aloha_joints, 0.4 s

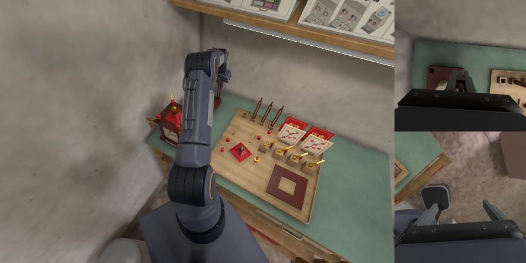R joints 27 1 0 83 -18 87 -28, 343 -463 417, 0 0 -100, 0 -100 0, 110. L joints 49 49 0 49 -8 48 -18, 500 697 148, 29 17 -94, 51 -86 1, 15. Torso joints 550. Base. Head 62 55. Camera 6 65 793, 27 51 -82, 88 -47 0
[0.851, 0.859, 0.004, 0.862, -0.135, 0.833, -0.308, 0.14, 0.474, 0.016, 0.001, 1.447, -0.311, 1.517, -0.481, 1.00, 0.550, 0.000, 0.000, 0.000, 1.081, 0.959]

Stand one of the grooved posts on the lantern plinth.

[0.847, 0.870, -0.002, 0.859, -0.141, 0.829, -0.303, 0.00, 0.474, 0.016, 0.001, 1.447, -0.311, 1.517, -0.481, 1.00, 0.550, 0.000, 0.000, 0.000, 1.081, 0.959]
